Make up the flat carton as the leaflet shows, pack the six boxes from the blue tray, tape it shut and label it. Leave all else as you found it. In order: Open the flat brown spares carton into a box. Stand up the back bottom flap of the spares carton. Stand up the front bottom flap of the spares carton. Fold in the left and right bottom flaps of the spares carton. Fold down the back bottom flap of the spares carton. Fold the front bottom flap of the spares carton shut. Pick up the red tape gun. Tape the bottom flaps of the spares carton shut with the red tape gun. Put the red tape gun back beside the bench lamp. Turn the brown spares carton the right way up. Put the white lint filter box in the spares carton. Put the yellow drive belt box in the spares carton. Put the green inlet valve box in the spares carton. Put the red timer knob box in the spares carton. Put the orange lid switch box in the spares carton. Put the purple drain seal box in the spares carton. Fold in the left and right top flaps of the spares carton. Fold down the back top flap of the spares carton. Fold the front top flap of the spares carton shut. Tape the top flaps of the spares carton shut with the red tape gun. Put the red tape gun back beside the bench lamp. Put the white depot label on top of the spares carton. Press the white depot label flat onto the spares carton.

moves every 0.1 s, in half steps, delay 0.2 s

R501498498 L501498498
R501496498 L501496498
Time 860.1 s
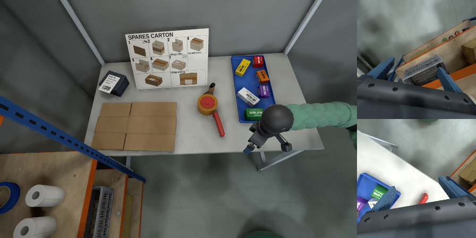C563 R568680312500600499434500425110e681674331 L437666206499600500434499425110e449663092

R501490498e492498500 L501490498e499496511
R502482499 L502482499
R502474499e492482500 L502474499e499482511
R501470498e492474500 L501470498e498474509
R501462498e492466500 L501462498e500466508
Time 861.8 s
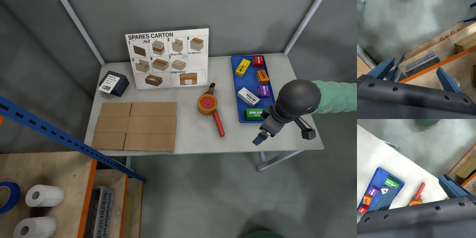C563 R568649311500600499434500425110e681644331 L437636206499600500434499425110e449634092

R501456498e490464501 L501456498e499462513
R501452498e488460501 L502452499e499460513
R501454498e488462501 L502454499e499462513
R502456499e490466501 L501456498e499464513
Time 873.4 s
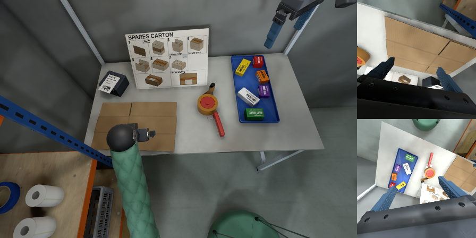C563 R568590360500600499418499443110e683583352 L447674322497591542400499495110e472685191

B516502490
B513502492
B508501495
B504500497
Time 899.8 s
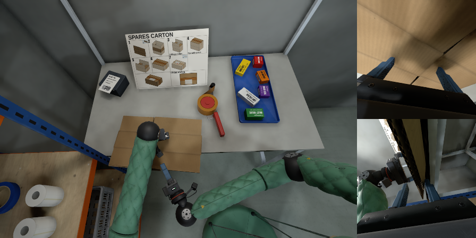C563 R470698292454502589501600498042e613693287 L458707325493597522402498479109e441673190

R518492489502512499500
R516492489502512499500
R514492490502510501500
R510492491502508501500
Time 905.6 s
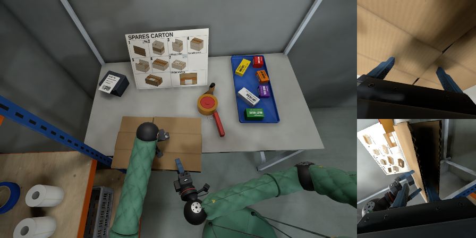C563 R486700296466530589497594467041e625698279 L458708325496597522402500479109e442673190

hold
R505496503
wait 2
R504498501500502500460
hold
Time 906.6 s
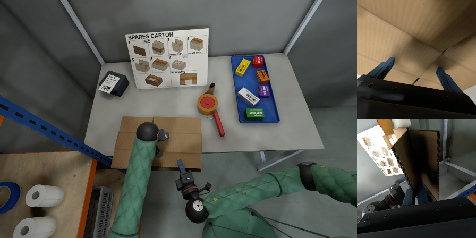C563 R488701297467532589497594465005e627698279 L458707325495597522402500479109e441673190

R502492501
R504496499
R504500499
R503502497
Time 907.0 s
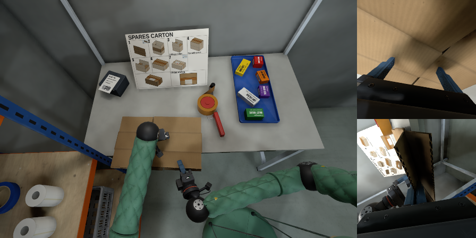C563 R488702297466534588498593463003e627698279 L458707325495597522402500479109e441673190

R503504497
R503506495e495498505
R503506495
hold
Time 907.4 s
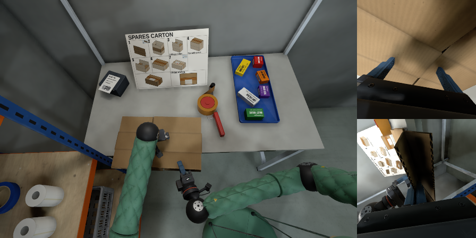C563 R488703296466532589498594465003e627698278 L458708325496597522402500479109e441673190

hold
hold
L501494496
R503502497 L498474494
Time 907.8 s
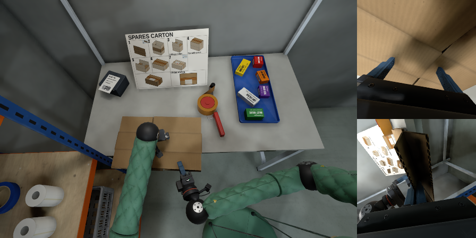C563 R488704296467530589498595467003e627697279 L458708325496597522402500479109e441673190

L497456497
L499450498
L501450498
L499454498
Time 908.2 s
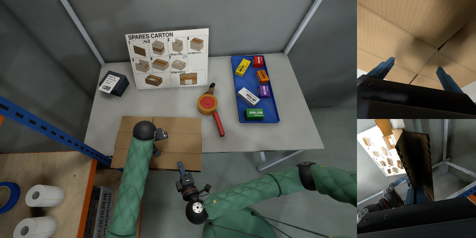C563 R488704296467530589497594467003e627698279 L457701324497597522402502479110e440672190

L498468501
L500488500
hold
hold
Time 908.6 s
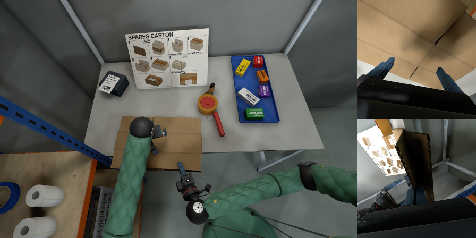C563 R488704296466530589497594467003e627698279 L457695324497598522402502479110e438670191

hold
hold
L505498503
hold
L504496501
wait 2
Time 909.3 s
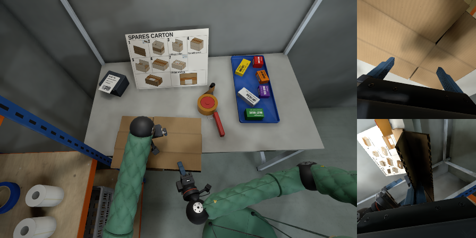C563 R488704296466530589496594467003e627698279 L457695324497598522402502479110e439670192

hold
Le517512508
Le544534510
Le566548513
Le571550515
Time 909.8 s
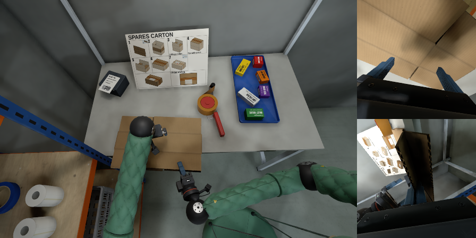C563 R488704296466530589497594467003e627698279 L457695324497598522402502479110e443674192

Le571544517
Le574542519
Le575538523
Le577538524
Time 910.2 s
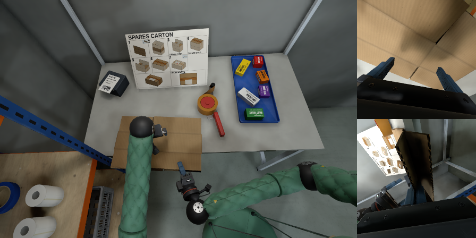C563 R488704296466530589496594467003e627698279 L457695324498598522402502479110e454682194

Le578532526
Le577528528
Le575524531
Le573520531
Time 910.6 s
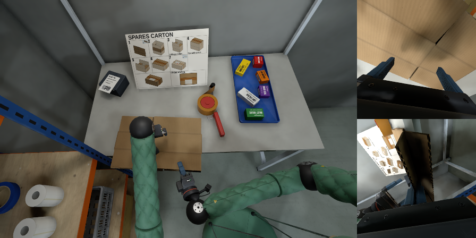C563 R488704296466530589497594467003e627697279 L457695324498598522402503479110e475692199

Le551510525
hold
hold
L499498498501500502460
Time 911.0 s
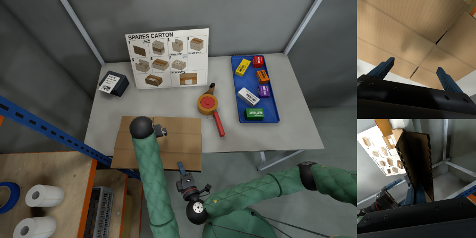C563 R488704296466530589497594467003e627697279 L457695325498598522402503479110e485695202

L496496495502504506460
L493492490505508511460
L486488481510512520460
L481484476511516526460
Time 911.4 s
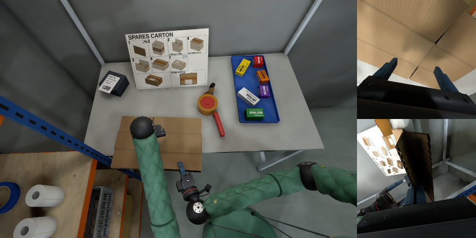C563 R488704296466530589496594467003e627697279 L456695324496597522402501480084e485695201

L476480474512516528460
L475482472512518528472
L478482473514518527500
L478480473514518529500
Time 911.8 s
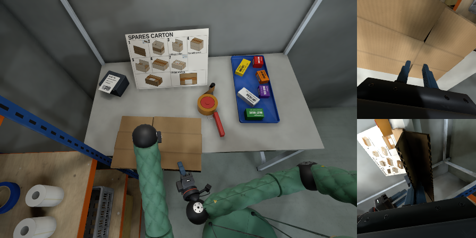C563 R488704296466530589497594467003e627697279 L452692320482593531402484490024e478695191

L480480472514518529500
L478478473512518530500
L480480474512518528500
L483482476514518527500
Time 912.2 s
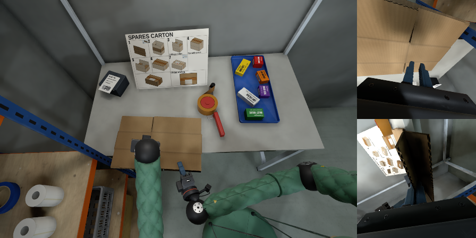C563 R488704296466530589496594467003e627697279 L447688314468584543407464501014e470693176

L486488473514518529500
L491494469514518529500
L498502469514518527500
L500508471512518528500
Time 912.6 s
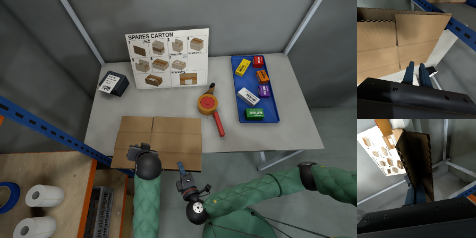C563 R488704296466530589496594467003e627697279 L442685307457570557419443509014e463689156

L502510470512518530500
L504508470514518529500
L504508470514518529500
L505506472514518527500
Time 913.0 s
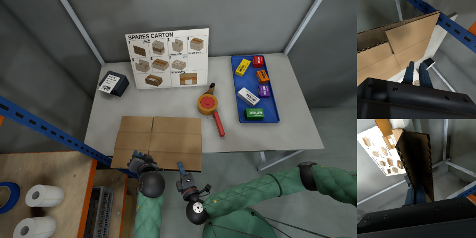C563 R488704296466530589496594467003e627697279 L442687302452557567432428513014e461686143

L506506471514518527500
L506508471512518528500
L506510471512518530500
L505508472514518529500
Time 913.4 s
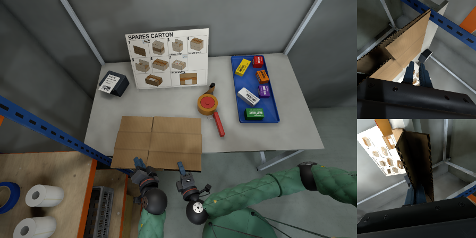C563 R488704296466530589497594467003e627697279 L442689295452539579451414513014e461681127

L511512472514518527500
L520520474514518527500
L528532480514516527500
L533542485511516526500
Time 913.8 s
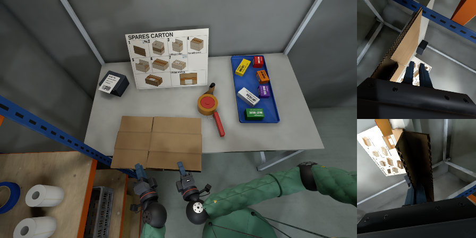C563 R488704296466530589497594467003e627697279 L444692289458521588472404509014e466679115

L532542489510512522500
L529536492509510518500
L529532492508508514500
L525532493505506511500
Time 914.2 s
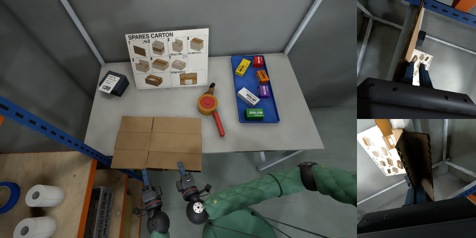C563 R488704296466530589497594467003e627697279 L450700286466506594491400503014e490687110

L526536495502504508500e630530541
L520530497
L514520498
L508508498
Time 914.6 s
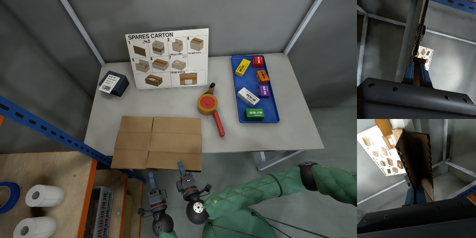C563 R488704296466530589497594467003e627697279 L455708284470500596500400500014e521696117

hold
hold
hold
L502496508
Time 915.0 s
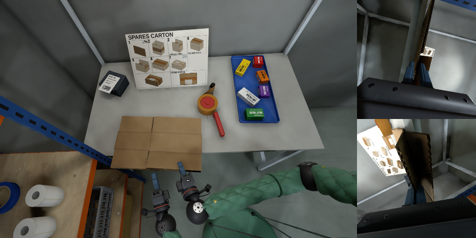C563 R488704296466530589496594467003e627697279 L457711284470500595500400500014e530697120

L500496516
L499496527499500502500
L500496535
L496496538
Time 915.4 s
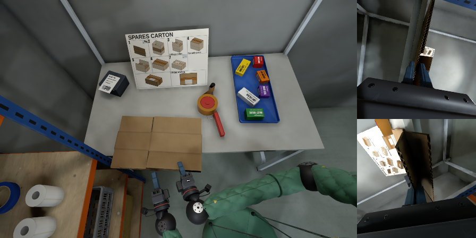C563 R488704296466530589496594467003e627697279 L457711286470500595500400500014e526697121

L492496538
L491498534
L492498529
L498498521
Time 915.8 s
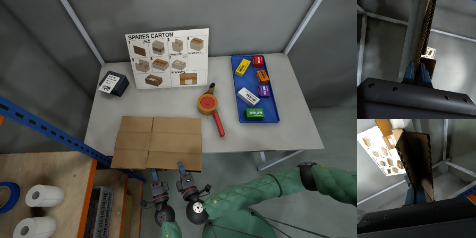C563 R488704296466530589496594467003e627697279 L455711294470500595501400500014e520699125

L499498513
L499498504
hold
L502496499
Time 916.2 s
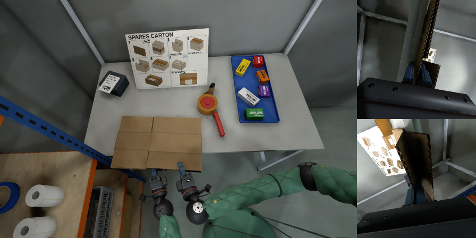C563 R488704296466530589496594467003e627697279 L454711299470500595501400500014e516700129

hold
L502496499498500501486
hold
L502498499
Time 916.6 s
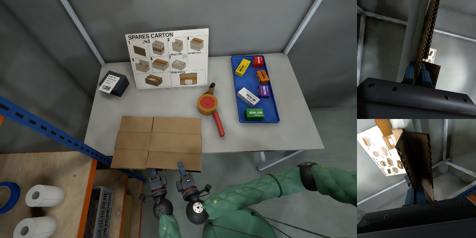C563 R488704296466530589496594467003e627697279 L453711299470500595501400500014e515700129

hold
L504500499500500500500
hold
hold
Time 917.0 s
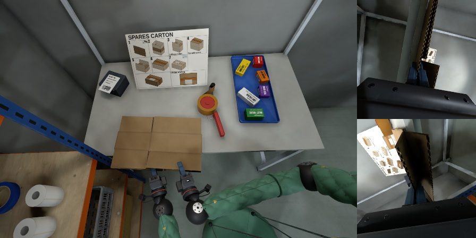C563 R488704296467530589497594467003e627697279 L453711299470500596502400501003e514699129

L502498499
R502492499e498492499 L502492499e485490500
R502476499e498478499 L502476499e488476501
R502458499e498464499 L502458499e486462502
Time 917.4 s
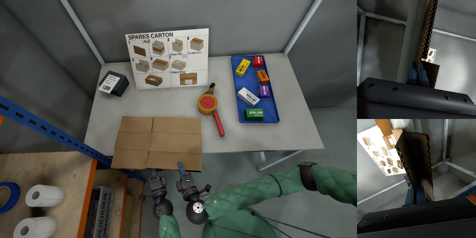C563 R488704296466530589497594467003e627697279 L453711299470500595502400500003e515699129

R503448497e498458499 L504446499e479456500
R503446497e498456501 L502442499e488456501
R501450498e498456501 L502446501e500460508
R502452499e499456502 L502450501e511464511
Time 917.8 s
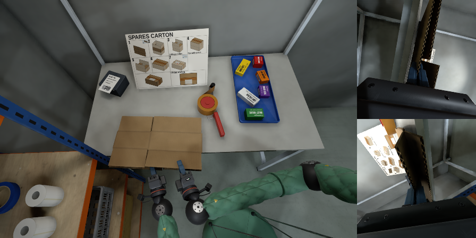C563 R488697296467531589497594466003e627691279 L453704299470501596501400501003e509692127

R502456499e499458502 L502454501e516466512
R502456499e499458502 L502454501e518464512
R501456498e498458501 L502452501e516464512
R501462498e500458500 L502460499e527468515
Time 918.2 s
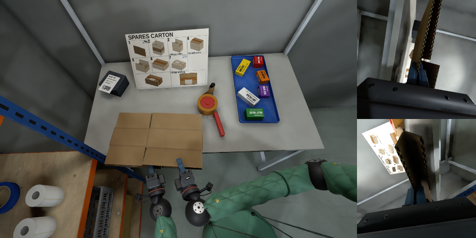C563 R488687296467531589497594466003e627682279 L453694299471501596501400501003e507682126

R501476498e500466500 L502474499e543478521
Le536494519
Le518504514
R502498499 Le511506509
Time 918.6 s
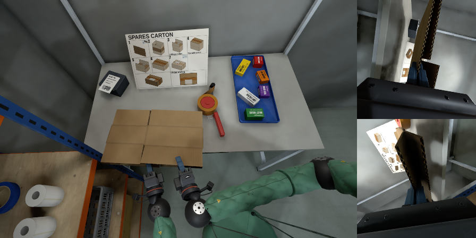C563 R488679296467531589497594466003e627673279 L453686299471501596502400501003e511674127

Le511504511
Le513506511
Le513506511
Le513506511
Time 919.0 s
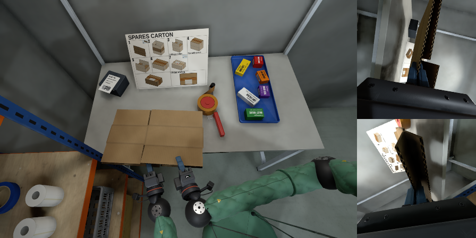C563 R488680296467531589497594466003e627673279 L453686299471501596501400502003e511674128

R504494499502500499500 L504496499
R504490499508498500500 L504494499
R504482501513496501500 L507488502501496502500
R509474504518494503500 L513484503497494505500
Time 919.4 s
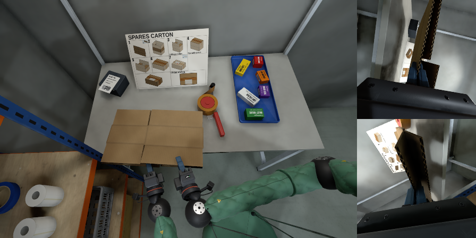C563 R488679296467531589497594467003e627673279 L453686299471501596501400501003e512674128

R514464504519492507500 L516480500492492508500
R515456508516490512500 L520476497489490513500
R514448513508488514500e528482540 L524478495485490514500
R517442518502490514500 L528476496483492515500e412470504
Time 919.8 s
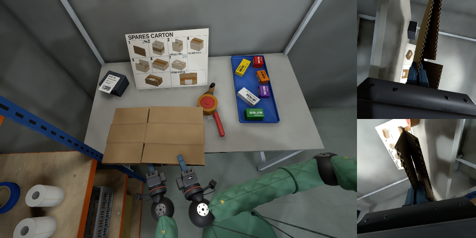C563 R490675297464519591496597478003e630671282 L455684299466502594504400504003e497670124

R516442520496490516500 L530474496483494515500
R513446523491492519500 L527472499484496517500
R513448523489492520500 L527472499482496517500
R511450524487492520500e520486526 L524472497484498517500
